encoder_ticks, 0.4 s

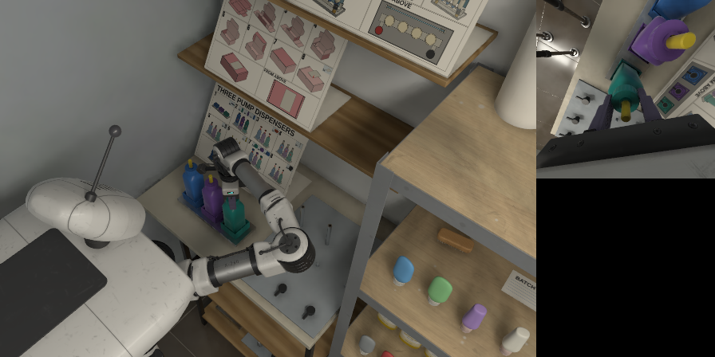R joints 47 106 -81 123 -72 89 121, 617 110 174, 0 -1 -100, 70 71 0, 42. Torso joints 590. Base. Camera 5 -603 1423, 46 43 -78, 67 -74 -1
2588,3252,1125,3445,1228,3062,3422,42,590,0,0,2048

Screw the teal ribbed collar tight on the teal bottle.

2593,3298,1101,3443,1255,3018,3731,35,590,0,0,2048
